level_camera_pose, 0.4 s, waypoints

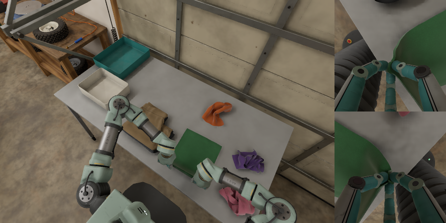R 170 1037 244, 0 100 0, -52 0 -85, 5, tips 0 -13 146, 7 2 148, -11 4 148. L -7 1037 352, 0 100 0, 52 0 85, 8, tips 0 12 147, 10 -7 147, -11 -5 146. Base. Camera 1959, 0 83 56, 100 0 0
R542759311500600500448500415005t500500500i500500500m500500500 L498759338500600500552500585008t500500500i500500500m500500500 B500500500

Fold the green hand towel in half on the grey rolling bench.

R547752318500600500448500415000t500508496i486494492m516493491 L503752345500600500552500585000t500490495i487509492m512506493
